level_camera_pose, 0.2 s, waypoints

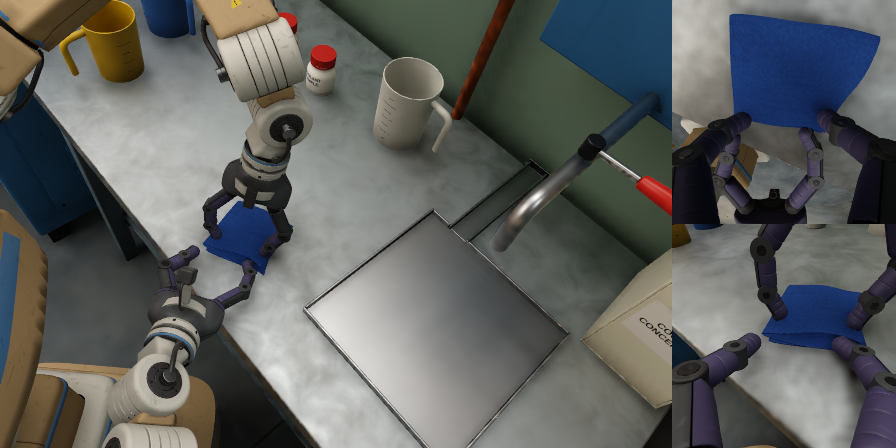R -103 673 355, 13 39 91, 98 10 -18, 63, tips 0 -28 146, 0 51 147. L -64 664 385, -20 96 -20, 95 15 -26, 58, tips 0 37 146, 0 -37 147. Camera 1490, 10 84 53, 99 -12 0
R474668339513539591598510482063t500500500i500500500 L484666346480596480595515474058t500500500i500500500

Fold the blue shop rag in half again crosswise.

Ri500500499 L484665346480596480595515474058
